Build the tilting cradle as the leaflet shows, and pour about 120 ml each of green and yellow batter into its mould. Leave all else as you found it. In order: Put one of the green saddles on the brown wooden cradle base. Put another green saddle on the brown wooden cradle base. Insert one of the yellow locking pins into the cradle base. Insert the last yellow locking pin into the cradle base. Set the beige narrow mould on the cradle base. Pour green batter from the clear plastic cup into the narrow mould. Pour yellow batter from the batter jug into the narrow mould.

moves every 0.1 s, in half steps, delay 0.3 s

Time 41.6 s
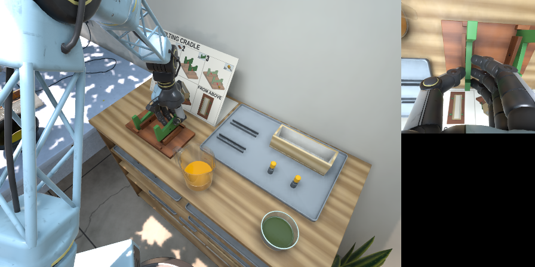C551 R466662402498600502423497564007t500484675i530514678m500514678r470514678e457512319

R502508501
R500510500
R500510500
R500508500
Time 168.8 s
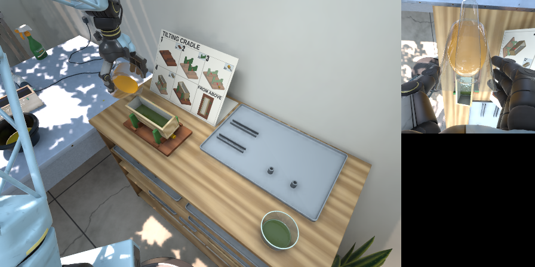C551 R423629427494600506564499577109t500429676i530556678m500562678r470559678e427509320

hold
hold
hold
hold
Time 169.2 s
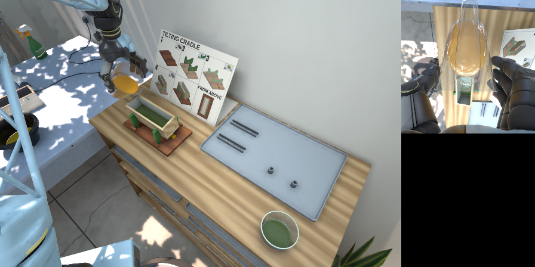C551 R423629427494600506564499577109t500429676i530556678m500562678r470559678e427509320

hold
hold
hold
hold
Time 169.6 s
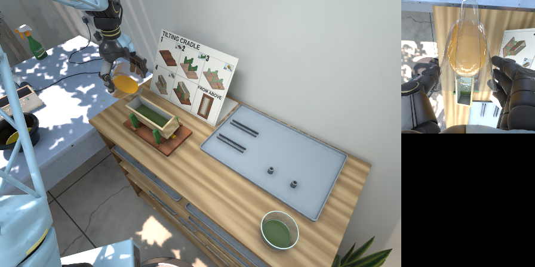C551 R423629427494600506564499577109t500429676i530556678m500562678r470559678e427509320

hold
hold
hold
hold
